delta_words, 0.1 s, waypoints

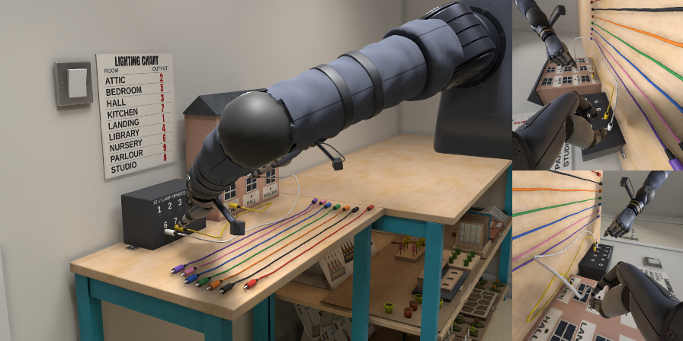R -4 302 1366, -71 57 41, -50 0 -87, 0, tips 15 35 124, 16 57 125, 7 45 64, -10 43 57, -22 42 51. L -149 345 1116, -63 64 43, -51 7 -86, 4, tips 15 -33 124, 16 -61 125, 7 -44 74, -10 -41 66, -21 -39 59. Base. Camera 1199, 0 21 98, 100 1 0

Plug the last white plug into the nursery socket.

R left 14 up 4 near 10 cw 1 close 1t501509497i501491497m500500500r500500500l500499501 L right 0 tipaway 0 open 1t500501500i499500500m500500500r500500500l500500500 B500500500
